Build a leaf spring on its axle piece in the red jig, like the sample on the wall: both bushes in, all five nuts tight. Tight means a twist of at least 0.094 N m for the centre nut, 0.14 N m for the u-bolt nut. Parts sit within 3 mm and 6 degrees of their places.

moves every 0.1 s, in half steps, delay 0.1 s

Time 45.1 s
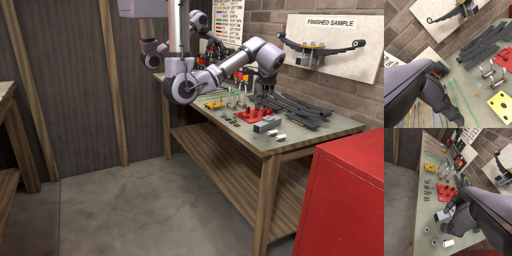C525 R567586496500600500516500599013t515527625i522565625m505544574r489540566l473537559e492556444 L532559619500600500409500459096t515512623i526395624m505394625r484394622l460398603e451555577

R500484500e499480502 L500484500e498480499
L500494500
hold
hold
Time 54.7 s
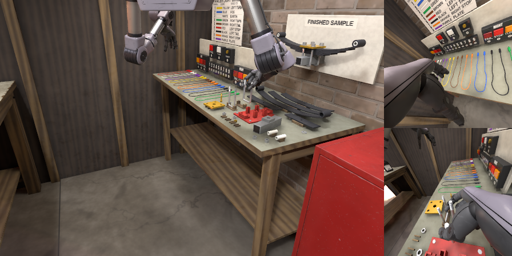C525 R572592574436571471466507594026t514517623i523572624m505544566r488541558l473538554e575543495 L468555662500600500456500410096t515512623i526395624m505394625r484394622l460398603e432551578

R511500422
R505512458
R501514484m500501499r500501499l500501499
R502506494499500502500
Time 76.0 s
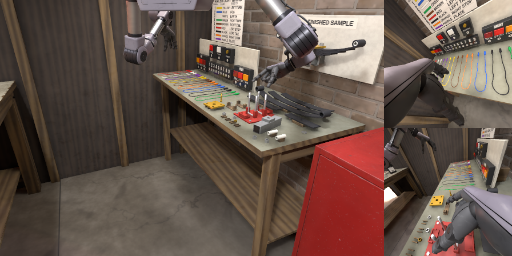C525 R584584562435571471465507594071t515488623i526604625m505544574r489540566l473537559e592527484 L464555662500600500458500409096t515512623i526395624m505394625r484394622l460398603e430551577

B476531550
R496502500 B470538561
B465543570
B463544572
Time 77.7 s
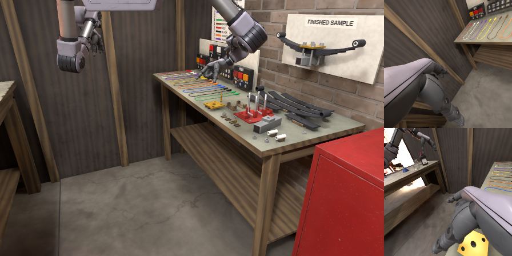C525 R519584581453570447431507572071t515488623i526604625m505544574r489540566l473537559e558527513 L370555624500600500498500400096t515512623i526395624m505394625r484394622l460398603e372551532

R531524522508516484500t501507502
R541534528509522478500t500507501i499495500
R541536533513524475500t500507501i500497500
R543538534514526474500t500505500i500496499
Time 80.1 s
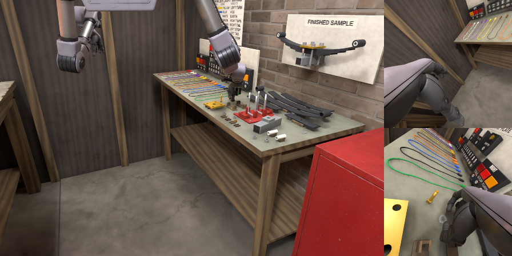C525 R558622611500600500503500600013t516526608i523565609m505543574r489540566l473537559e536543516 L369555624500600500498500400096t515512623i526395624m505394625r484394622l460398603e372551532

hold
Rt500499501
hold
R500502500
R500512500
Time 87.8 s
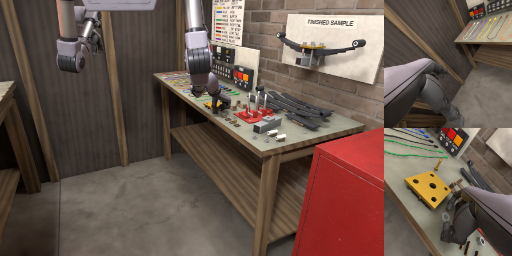C525 R537627572500600500573500568014t515526608i523567609m505544573r489540566l473538559e507543482 L369555624500600500498500400096t515512623i526395624m505394625r484394622l460398603e372551532

Rm500500501
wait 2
R503482514502496501500t501501500
R506462535501488503500t501502500i500499500
R515454573503476507500
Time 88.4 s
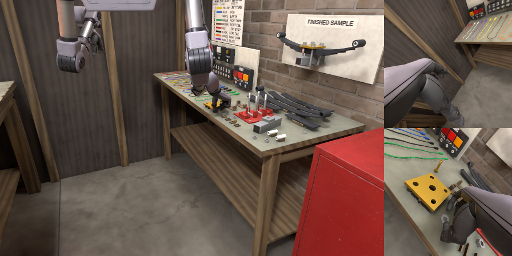C525 R537624573500600501572500570014t515526608i523567609m505544574r489540566l473538559e507543482 L369555623500600500498500400096t515512623i526395624m505394625r484394622l460398603e372551532

R522458608504468509500t500504499i500497499m500500498r500500498l500500498
R524458631505462510500t500502500i500498500m500500501r500499500l500500501
R522456637504460512500t500501500i500499500m500500501l500499500
R525458625503462511500t500502499i500497499m500500498r500500499l500500499
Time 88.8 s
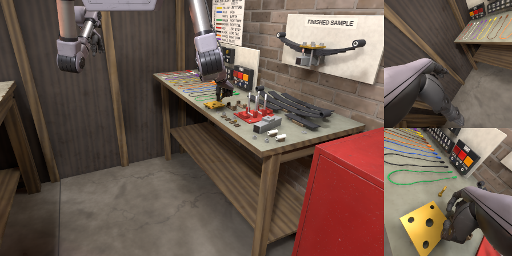C525 R542614599491600502550502586010t516529608i522564609m505544574r489540565l473538559e521546499 L369555624500600500498500400096t515512623i526395624m505394625r484394622l460398603e372551532

R527462611504464509500t500500501i500498501m500500501r500500501l500500501
R518486577503474507500t500499500i500499500m500500501l500500501
R506514535t500502500i500498500m500500499r500500499l500500499
R497522508502498501500t500499500i500500501m500500501r500501500l500501500
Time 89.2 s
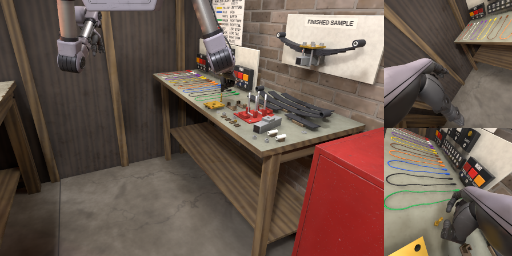C525 R546610616486599502534503594009t516529608i522562609m505544574r489540566l473537560e529546512 L370555624500600500498500400096t515512623i526395624m505394625r484394622l460398603e372551532

Rt500502499i500498499m500500499r500500499l500500499
Rt500500501i500501501m500500501r500500501l500500501
R501500498500500500500
Rt500500501
hold
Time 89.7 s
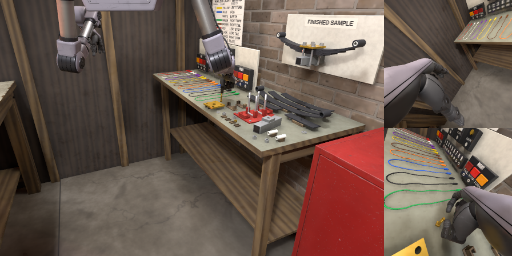C525 R546612616486599503533502594008t516531609i522562610m505544574r489540566l473538559e528547514 L369555624500600500498500400096t515512623i526395624m505394625r484394622l460398603e372551532

R498500499
hold
hold
hold
R497516498500504500500
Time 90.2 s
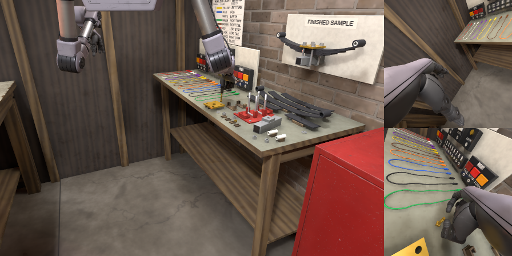C525 R545612616486599503533502594008t516531609i522562610m505544574r489540566l473538559e528547514 L369555624500600500498500400096t515512623i526395624m505394625r484394622l460398603e372551532

R495532497497510501500
R495542497
R500542500500504500500
R501542498
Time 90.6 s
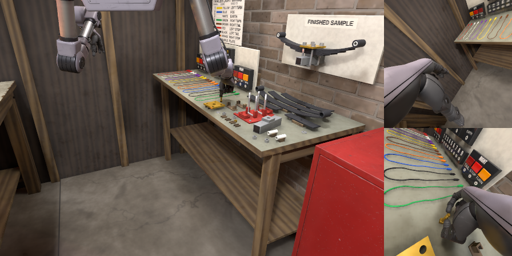C525 R545620616486599502538503593008t516531609i522562610m505544574r489540566l473538559e524548516 L369555624500600500498500400096t515512623i526395624m505394625r484394622l460398603e372551532

R498538499
R498524499
hold
hold
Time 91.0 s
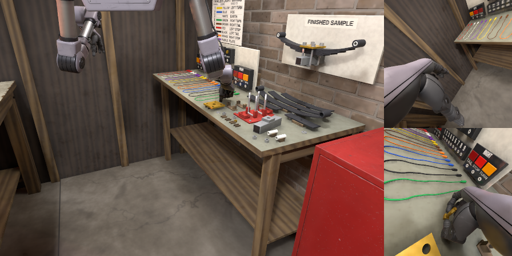C525 R545625615486599502538503592008t516531609i522562610m505544574r489540566l473538559e522549518 L369555624500600500498500400096t515512623i526395624m505394625r484394622l460398603e372551532

Rt500502500i500498500
Rt500505500i500495500
Ri500495500
Rt500504500i500495500
Rt500498499i500499499
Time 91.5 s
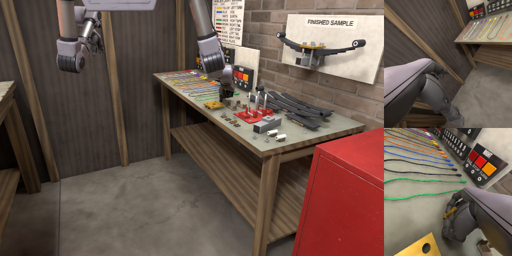C525 R545625615486599502538503592002t516534609i522559610m505544574r489540566l473538559e522549518 L369555623500600500498500400096t515512623i526395624m505394625r484394622l460398603e372551532

Rt501505496i500493495m500500499r500500499l500500499
Rt502513492i499486491m500500497r500500497l500500497
Rt503520489i499483488
Rt503518490m500500497r500500497
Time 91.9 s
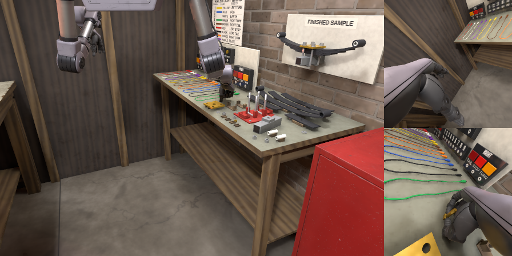C525 R545625615486599502538503592000t516535607i522556609m505544573r489540565l473538558e522549518 L369555623500600500498500400096t515512623i526395624m505394625r484394622l460398603e372551532

Rt503519490i499482488m500500497r500500497l500500498
Rm500500497l500500498
Rm500500497r500500497l500500498
Rm500500497r500501497l500501498
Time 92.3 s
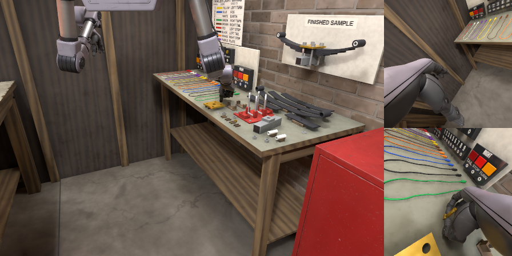C525 R545625615486599503538503592000t516535608i522556609m505544569r489540561l473538555e522549518 L369555624500600500498500400096t515512623i526395624m505394625r484394622l460398603e372551532

R500496500
R499468502m500500497r500501498l500501498
R499432502
R504396500t503519489m500501497r500501498l500501498
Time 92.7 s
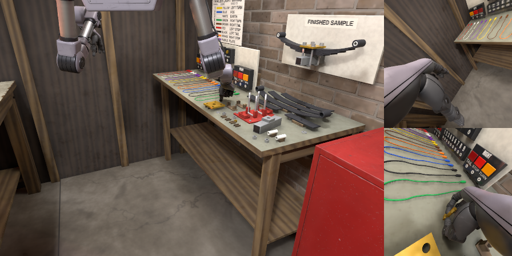C525 R544623615486599502538503592000t516535608i522556610m505544566r488541558l473539553e523549517 L369555623500600500498500400096t515512623i526395624m505394625r484394622l460398603e372551532

R506372499
R506366502
R503372502
R501396503
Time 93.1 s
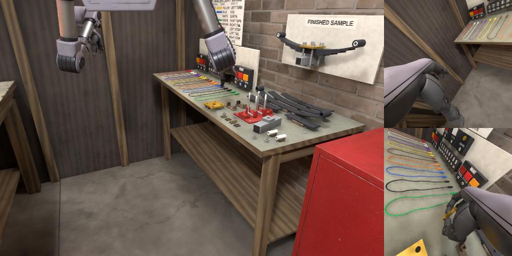C525 R546595615487599503538502592000t515535608i522556610m505545563r488542556l472540551e536543510 L369555623500600500498500400096t515512623i526395624m505394625r484394622l460398603e372551532

R496426502
R496460502
hold
hold
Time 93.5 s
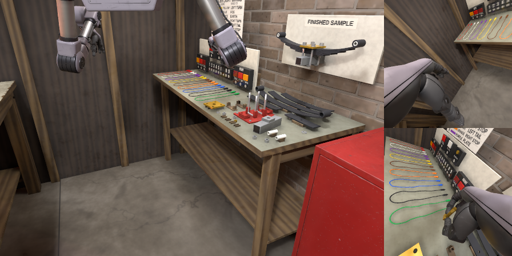C525 R545582616486599503538503592000t515535608i522556610m505545563r488542556l472540551e541540510 L369555624500600500498500400096t515512623i526395624m505394625r484394622l460398603e372551532

hold
B499499499
R500498500 B494495492
B483488479
B470479463
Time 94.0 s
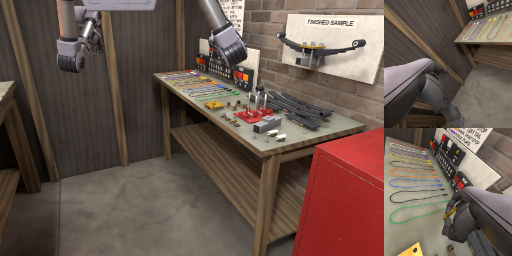C525 R547582613486599503539503592000t515535608i522556610m505545563r488542556l472540551e543540505 L372555623500600500497500400096t515512623i526395624m505394625r484394622l460398603e375551531

B458472449
B452468442
B448466438
B449466439
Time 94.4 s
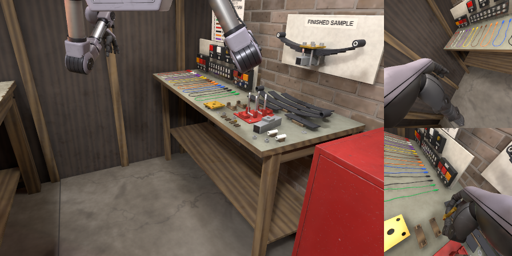C525 R572582579487599505552503585000t515535608i522556610m505545563r488542556l472540551e552540469 L400555615500600500482500402096t515512623i526395624m505394625r484394622l460398603e391551522

B456470446
B465476456
B476484470
B489492485
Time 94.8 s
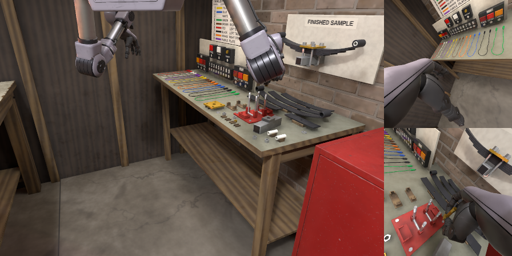C525 R592582540487599507564503577000t515535608i522556610m505545563r488542556l472540551e555540439 L426556601500600500468500405096t515512623i526395624m505394625r484394622l460398603e402551513

hold
R500500504
hold
hold
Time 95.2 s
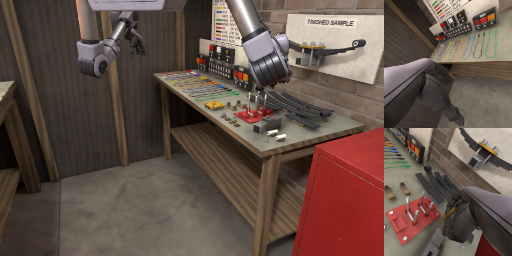C525 R593582537488599507565503576000t515535608i522556610m505545563r488542556l472540551e555540438 L429555600500600500466500406096t515512623i526395624m505394625r484394622l460398603e403551512

hold
hold
R496520488498508506500
R491542473499518513500
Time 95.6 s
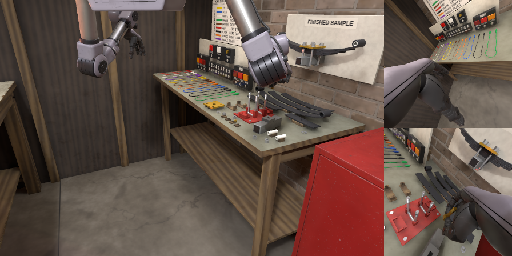C525 R593583536487599507567504574000t515535608i522556610m505545563r488542556l472540551e555540437 L429555600500600500466500406096t515512623i526395624m505394625r484394622l460398603e403551512

R485566453498528522500
R484576443497536527500
R483584437499538528500
R483580440498534525500
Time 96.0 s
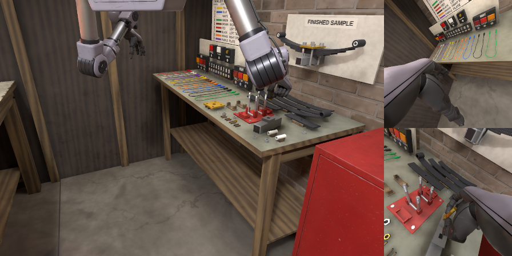C525 R589599525471595511580518557000t515535608i522556610m505545563r488542556l472540551e551539431 L429555600500600500466500406096t515512623i526395624m505394625r484394622l460398603e403551512

R490562460498522518500
R497544482499512509500
R500524496
hold
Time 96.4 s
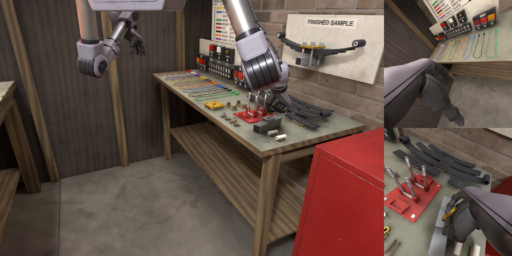C525 R587609520465592514584525548000t515535608i522556610m505545563r488542556l472540551e548540429 L429555600500600500466500406096t515512623i526395624m505394625r484394622l460398603e403551512

hold
R500500500
R500502500
hold
Rt504519490i499481486r500501500l500501499
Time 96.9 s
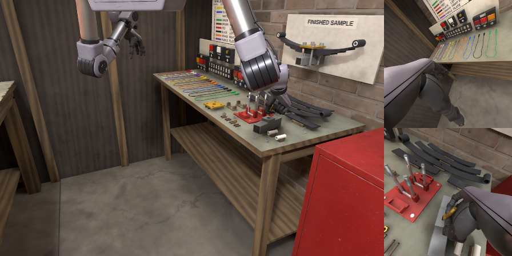C525 R587609520465593514584525548000t515535608i522556610m505545563r488542556l472540551e548540429 L429555600500600500466500406096t515512623i526395624m505394625r484394622l460398603e403551512

hold
hold
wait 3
R499500502
hold
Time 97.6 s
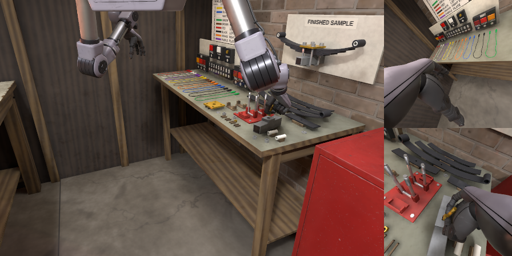C525 R587609520465593513584525548000t515535608i522556610m505545563r488543556l472541550e547540429 L429555600500600500466500406096t515512623i526395624m505394625r484394622l460398603e403551512

hold
hold
R502506501503502502500
R505512503507502504500
R504514500
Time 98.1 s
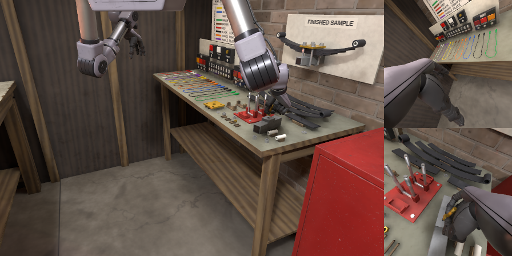C525 R587610520464592515584525548000t515535608i522556610m505545563r488543556l472541550e548540430 L429555600500600500466500406096t515512623i526395624m505394625r484394622l460398603e403551512

R503512499
R503508499
R504504500
R503500502499500494500
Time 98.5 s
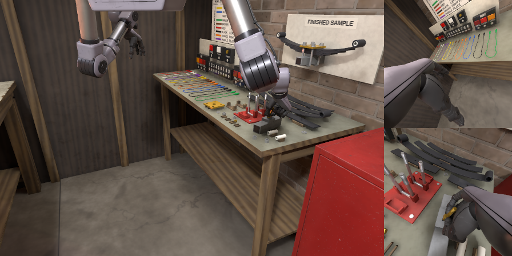C525 R588612520463591517584525548000t515535608i522556610m505545563r488543556l472541550e548540430 L429555600500600500466500406096t515512623i526395624m505394625r484394622l460398603e403551512

R502498501499500487500
R499500502498500477500
R497500501498500470500
R494502501496500469500
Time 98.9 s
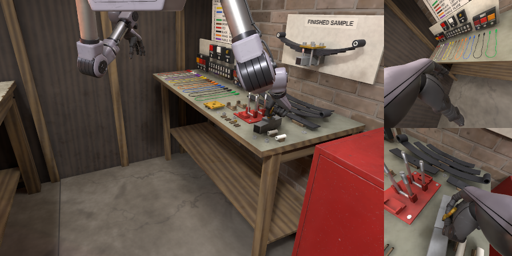C525 R588612521474595515586516548000t515535608i522556610m505545563r488543556l472541550e541543431 L429555600500600500466500406096t515512623i526395624m505394625r484394622l460398603e403551512

R494502501496500472500
R496502500499500483500
hold
R500500500501500498500
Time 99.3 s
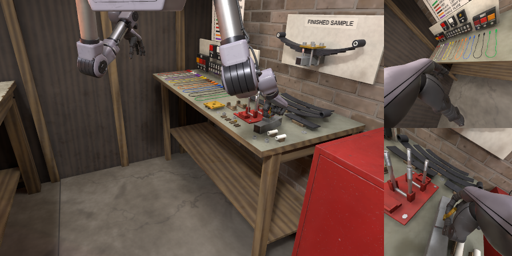C525 R588612521489598513588504548000t515535608i522556610m505545563r488543556l472541550e535545432 L429555600500600500466500406096t515512623i526395624m505394625r484394622l460398603e403551512

hold
R500500500
hold
R500502500
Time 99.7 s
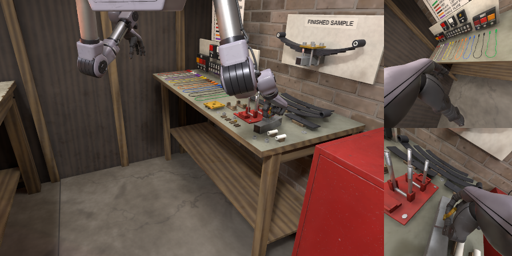C525 R588612521490598514588503548000t515535608i522556610m505545563r488543556l472541550e534545432 L429555600500600500466500406096t515512623i526395624m505394625r484394622l460398603e403551512

R500504500
R500504500
R500504500
hold
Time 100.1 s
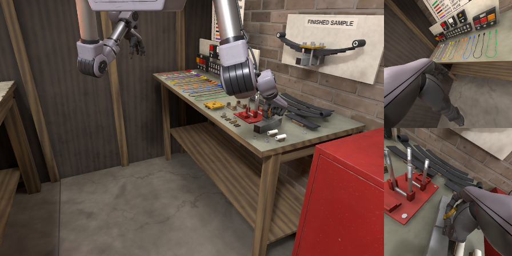C525 R588613521490598514588503548000t515535608i522556610m505545563r488543556l472541550e534545432 L429555600500600500466500406096t515512623i526395624m505394625r484394622l460398603e403551512

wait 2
Rt502510495i499490493
Rt500499500i500499500
Ri500501500
Rt500499500
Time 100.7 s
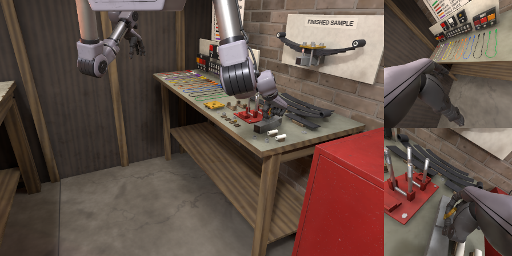C525 R588613521490598514588503548001t515535608i522556610m505545563r488543556l472541550e534545432 L429555600500600500466500406096t515512623i526395624m505394625r484394622l460398603e403551512

Rt500499500i500502500
Rt500498500i500504500m500499504r500499503l500499503
Rt500499500i500503500m500500506r500498506l501497505
Rm500500506r500497507l501498506
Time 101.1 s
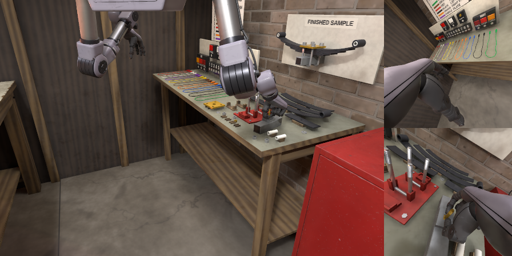C525 R588613521490598514588503548003t515533608i522559610m505544565r488542557l472540552e534545432 L429555600500600500466500406096t515512623i526395624m505394625r484394622l460398603e403551512

Rm500500506r500498506l500498505
Rm500499505r500499504l500500504
Rm500499504r500500503
Rl500500502
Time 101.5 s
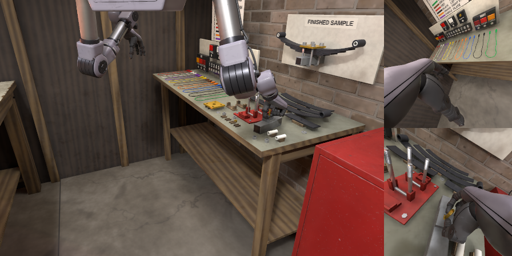C525 R588613521490598514588503548004t515533608i522560610m505543573r489540565l473538559e534545432 L429555600500600500466500406096t515512623i526395624m505394625r484394622l460398603e403551512

Rm500500501
R498484499m500500501
R499456497
R499440497
R499442497
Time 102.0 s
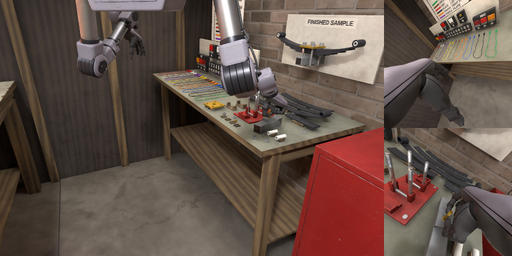C525 R588608520490598514588502548004t515533608i522560610m505543574r489540566l473538560e536544429 L429555600500600500466500406096t515512623i526395624m505394625r484394622l460398603e403551512

R499460497
R501480498
hold
R499500502
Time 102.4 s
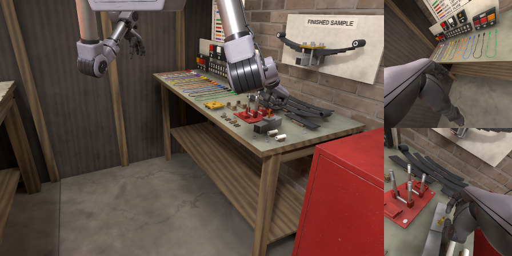C525 R588601520490599514588503548004t515533608i522560610m505543574r489540566l473538560e538542427 L429555600500600500466500406096t515512623i526395624m505394625r484394622l460398603e403551512

hold
Rt500499501i500501502m500500501
Rt500492508i501510510m500501511
Rt500479516i502528516m500511532
Rt500466515i503539512m500539547
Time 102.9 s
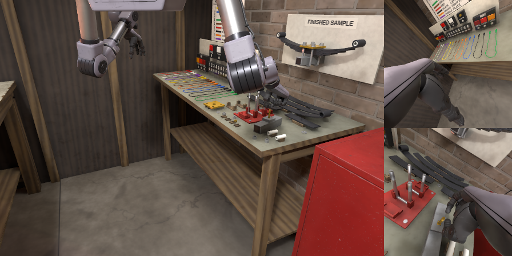C525 R588601520490598514588503548007t515531610i522562614m505543577r489540566l473538560e538542427 L429555600500600500466500406096t515512623i526395624m505394625r484394622l460398603e403551512

Rt500464507i503533504m500559538
Rt501475500m500546519
Rt501487497i501507498m500526502
Rm500511499
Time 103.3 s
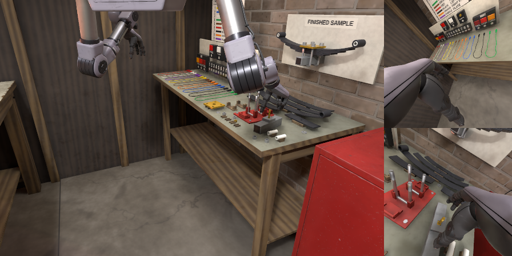C525 R588601520490598514588503548095t515491624i526604625m505598626r489540566l473538560e538542427 L429555600500600500466500406096t515512623i526395624m505394625r484394622l460398603e403551512

Rm500507500
Rt500503501i500497501m500500501
R500500500499480497500t500502501i500498501m500499500
R500500500499452494500t500504501i500497501m500497500
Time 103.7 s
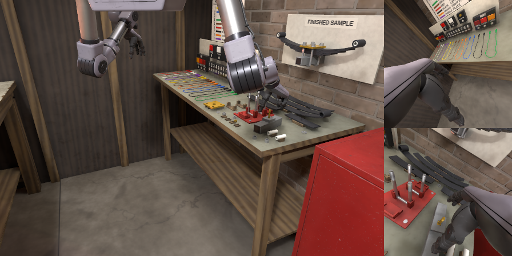C525 R588601520489598514587503549096t516489623i526604625m505604626r489540566l473538560e539542426 L429555600500600500466500406096t515512623i526395624m505394625r484394622l460398603e403551512

R503500499500432493500
R503500499500422493500t499503501
R501500498501422491500t499503501i500497500m500497500
R498500499501420491500t500507501
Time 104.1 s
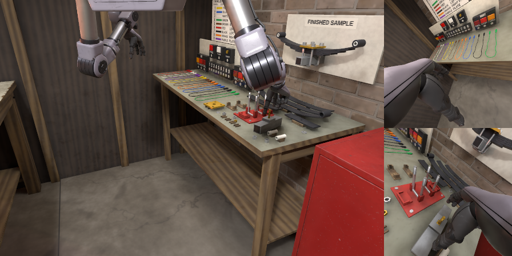C525 R588601520490599508555499584095t515492624i526602625m505602625r489540566l473538560e552534421 L429555600500600500466500406096t515512623i526395624m505394625r484394622l460398603e403551512

R498502499501418491500t500501500i500499500m500499500
R500500500500418493500t500502500i500498500m500497500
R501500498500418493500t500502499i500495500m500495500
R501500498500420493500
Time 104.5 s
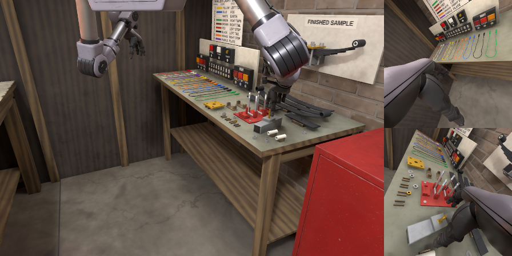C525 R588602519493600503507497600089t515496625i525600626m505600625r489540566l473538560e563528422 L429555600500600500466500406096t515512623i526395624m505394625r484394622l460398603e403551512

R499500497500418493500t500503500i500496500m500495500
R499502497500420493500t500504500
R501516498499438494500t500515501i500493501m500492500r500500498l500500498
R501530498499462497500t500502500i500499500m500498500r500500501l500500501
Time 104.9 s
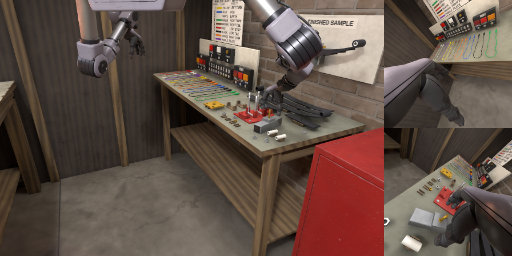C525 R588602519499600501446499584078t515501625i525593626m505593625r489540566l473538560e571527432 L429555600500600500466500406096t515512623i526395624m505394625r484394622l460398603e403551512

R498528499498484499500t500505500i500498500m500497500r500501500l500500499
Rt500494499i500501499m500502500r500500501l500500501
hold
hold
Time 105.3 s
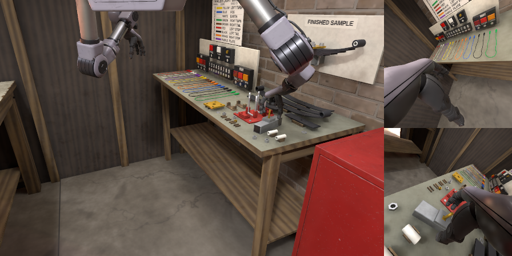C525 R588606518500600500437500578071t515505625i524591626m505591625r489540566l473538559e569530435 L429555600500600500466500406096t515512623i526395624m505394625r484394622l460398603e403551512

hold
hold
hold
R501516498500498500500
R503530499501496503500
